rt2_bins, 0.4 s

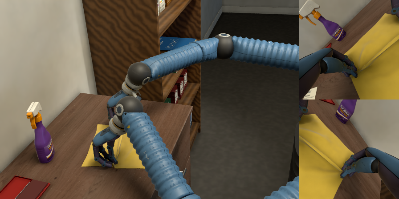R 884 127 916, -6 -2 -100, 97 24 -6, 1, tips 14 26 144, 22 43 142, 6 42 141, -10 42 138. L 833 343 916, -5 -1 -100, -97 -23 6, 0, tips 15 -29 144, 23 -44 143, 6 -44 143, -10 -42 138. Camera 332 1206 1724, 32 -80 -50, -94 -33 -7

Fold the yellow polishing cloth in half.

0 128 128 130 129 127 127 255 129 136 127 127 124 126 128 126 127 128 128 128 129 128 130 128 126 127 255 129 116 126 126 132 124 128 132 126 128 128 128
